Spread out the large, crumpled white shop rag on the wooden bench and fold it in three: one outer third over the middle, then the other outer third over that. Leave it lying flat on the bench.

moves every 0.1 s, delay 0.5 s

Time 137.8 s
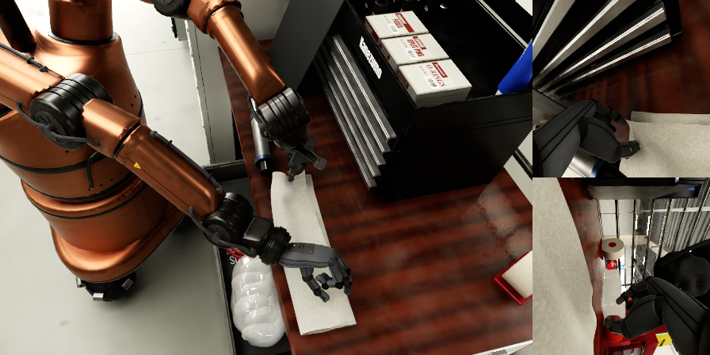C553 R531662311547567443585449510016t512519604i513560605m505537562r492534555e424613365 L519668381486597479447475419020t513483604i513438605m505464562r492466556e464593427

R503495503501500495500 L500488503500510500500
R502497503500500496500 L500491502500507500500e499489503
R501499502
L500498500500501500500
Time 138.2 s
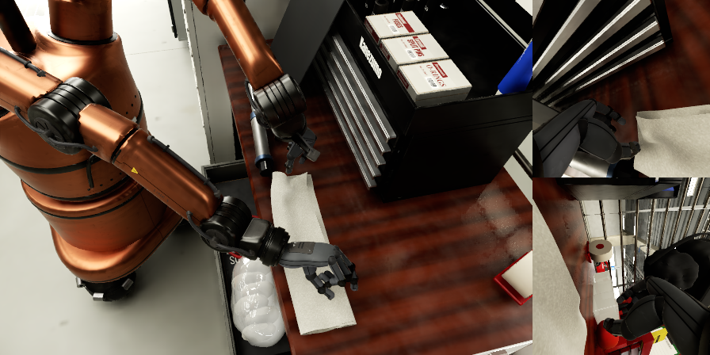C553 R532659311555563445579439508018t512518604i513561605m505537562r492534555e424614365 L519662382483597482434475429021t513484604i513437605m505464562r492466556e466585432

hold
hold
R495495498502501500500t501493500i500506500 L498499498499500501500
R489490496504502499500 L495499496498500502500
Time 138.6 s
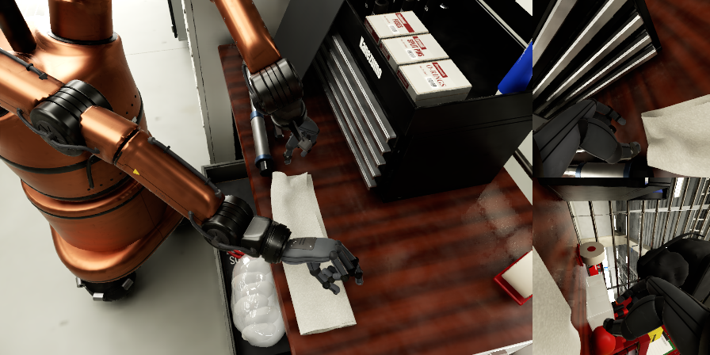C553 R534657312559560446574434507019t512518604i513561605m505537562r492534555e424616365 L519658383480597484425475438021t513484604i513437605m505464562r492466556e466580434

R481482494506504499500t500495500i500505500 L492499494497501503500
R474479492509506500500 L490499491496501505500
R468478490511507500500 L489500490496501505500
R464481489512508500500 L488502490497501504500
